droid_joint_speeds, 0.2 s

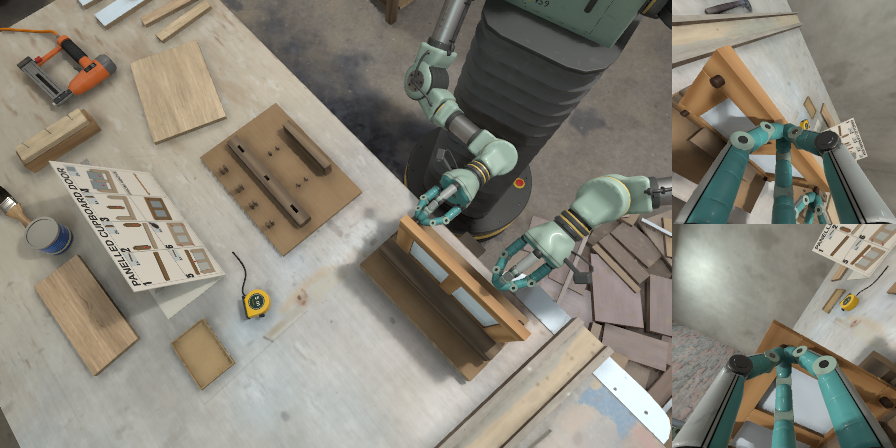R joints 39 1 -68 87 -20 -104 -68, 621 1 267, 96 -27 1, 1 0 -100, 0, tips 0 -6 146, 5 3 147, -5 3 146. L joints 104 44 -123 105 33 -41 -79, 673 202 324, 82 -25 -51, 49 -15 86, 0, tips 0 5 146, 5 -3 147, -5 -4 147. Torso joints 487. Base. Camera 983 67 1157, -25 -23 -94, -58 81 -4

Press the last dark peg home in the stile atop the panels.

[0.00, -0.01, 0.00, 0.00, 0.00, 0.00, 0.00, 0.73, 0.000, 0.000, 0.000, 0.000, 0.000, 0.000, 0.000, 0.000, 0.000, 0.35, -0.79, -0.29, -0.59, 2.03, 0.23, -1.23, 0.74, 0.000, 0.000, 0.000, 0.000, 0.000, 0.000, 0.000, 0.000, 0.000, 0.000, 0.000, 0.000, 0.00]
